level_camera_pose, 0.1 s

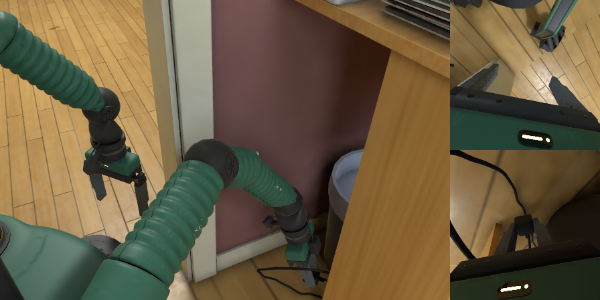R 230 895 611, 33 93 -13, 37 0 93, 35. L -240 658 648, 0 100 0, -91 0 42, 110. Base. Camera 981, 0 61 79, 100 0 0
R558724403533593487537500593035 L440665412500600500409500542110 B500500500

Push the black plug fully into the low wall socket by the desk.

R557722403533594487537499593000
